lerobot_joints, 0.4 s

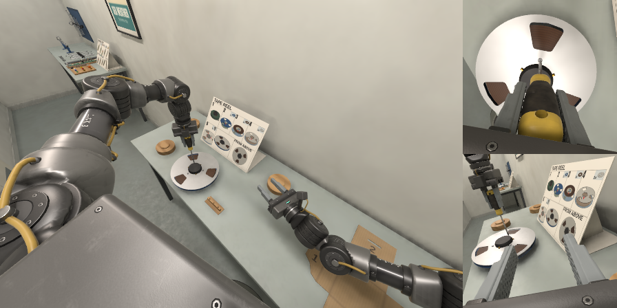R joints 54 21 -109 101 33 -16 -129, 497 97 210, 50 86 -9, 87 -50 0, 55. L joints 90 53 -108 67 -74 7 -32, 548 535 188, 0 -1 -100, 68 -73 1, 33. Torso joints 875. Base. Head 30 46. Camera 119 41 752, 60 35 -72, 50 -87 0
{"right_j1.pos": 54.4, "right_j2.pos": 20.9, "right_j3.pos": -108.8, "right_j4.pos": 101.1, "right_j5.pos": 32.7, "right_j6.pos": -16.2, "right_j7.pos": -128.6, "right_grip.pos": 50, "left_j1.pos": 90.4, "left_j2.pos": 53.3, "left_j3.pos": -107.8, "left_j4.pos": 66.9, "left_j5.pos": -73.8, "left_j6.pos": 7.3, "left_j7.pos": -32.4, "left_grip.pos": 30, "t1.pos": 875.0, "forward.pos": 0.0, "left.pos": 0.0, "turn_left.pos": 0.0, "pan.pos": 29.9, "tilt.pos": 46.0}

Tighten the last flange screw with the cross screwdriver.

{"right_j1.pos": 54.8, "right_j2.pos": 20.9, "right_j3.pos": -108.9, "right_j4.pos": 101.5, "right_j5.pos": 32.8, "right_j6.pos": -16.7, "right_j7.pos": -128.5, "right_grip.pos": 50, "left_j1.pos": 91.8, "left_j2.pos": 53.0, "left_j3.pos": -109.9, "left_j4.pos": 67.4, "left_j5.pos": -73.1, "left_j6.pos": 8.1, "left_j7.pos": 18.7, "left_grip.pos": 0, "t1.pos": 873.9, "forward.pos": -0.1, "left.pos": 0.0, "turn_left.pos": 0.0, "pan.pos": 29.9, "tilt.pos": 46.1}
